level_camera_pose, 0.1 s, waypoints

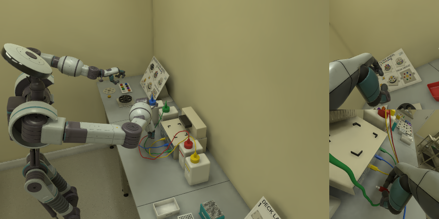R -102 1337 1629, 0 97 24, 25 23 -94, 0, tips 23 43 134, 27 71 136, 9 55 79. L -360 1150 2118, 46 83 31, -69 55 -46, 16, tips 24 -33 133, 26 -84 135, 9 -54 93. Base. Camera 1394, 0 56 83, 100 0 0
R475834657500597524525523406000t500500500i500500500m500500500 L410788780546583531431555454016t500500500i500500500m500500500 B500500500

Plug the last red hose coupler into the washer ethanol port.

R482836659500597524525523406000t503520489i504482488 L410788779546583531431556454016
